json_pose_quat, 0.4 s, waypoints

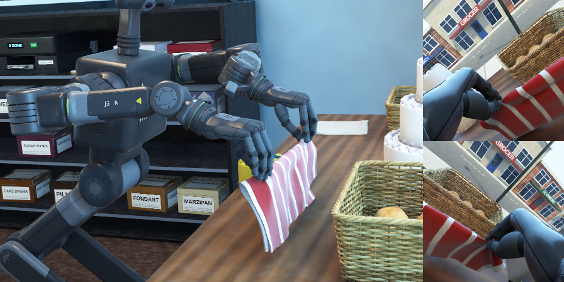R 578 -524 970, 40 -3 -91, 91 -3 41, 0, tips 15 42 124, 22 52 126, 3 49 126, -13 47 122, -27 49 109. L 596 -225 966, 37 -4 -93, -92 10 -38, 0, tips 15 -38 124, 22 -51 126, 5 -51 126, -13 -47 122, -28 -49 109. Camera 900 -1663 1315, -34 91 -23, 94 33 -6
{"right": {"position": [0.578, -0.524, 0.970], "rotation": [0.155, 0.706, 0.678, 0.137], "gripper": 0.000, "thumb": [0.015, 0.042, 0.124], "index": [0.022, 0.052, 0.126], "middle": [0.003, 0.049, 0.126], "ring": [-0.013, 0.047, 0.122], "little": [-0.027, 0.049, 0.109]}, "left": {"position": [0.596, -0.225, 0.966], "rotation": [0.129, -0.656, 0.730, -0.142], "gripper": 0.000, "thumb": [0.015, -0.038, 0.124], "index": [0.022, -0.051, 0.126], "middle": [0.005, -0.051, 0.126], "ring": [-0.013, -0.047, 0.122], "little": [-0.028, -0.049, 0.109]}}

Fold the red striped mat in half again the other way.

{"right": {"position": [0.575, -0.523, 0.968], "thumb": [0.022, 0.087, 0.096], "index": [0.017, 0.023, 0.111], "middle": [0.005, 0.035, 0.118], "ring": [-0.012, 0.047, 0.122]}, "left": {"position": [0.591, -0.224, 0.962], "thumb": [0.021, -0.083, 0.097], "index": [0.017, -0.022, 0.110], "middle": [0.005, -0.037, 0.118]}}
